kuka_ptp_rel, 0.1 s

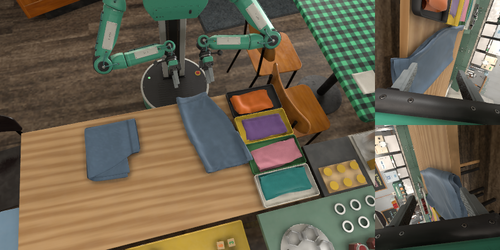R joints 35 27 -103 124 -41 -96 3, 397 -30 77, 93 10 -36, -36 -4 -93, 84. L joints 37 42 -95 136 -29 -100 4, 420 154 114, 88 9 -46, 46 4 89, 76. Torso joints 712. Base. Camera 1190 -121 1293, -40 9 -91, 14 99 3

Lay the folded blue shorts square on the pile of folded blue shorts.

R: PTP_REL {A1 -0.32, A2 0.12, A3 -0.87, A4 -1.22, A5 -2.55, A6 0.21, A7 1.27}
L: PTP_REL {A1 -2.67, A2 -1.53, A3 -1.35, A4 -2.01, A5 -5.67, A6 -0.86, A7 0.33}
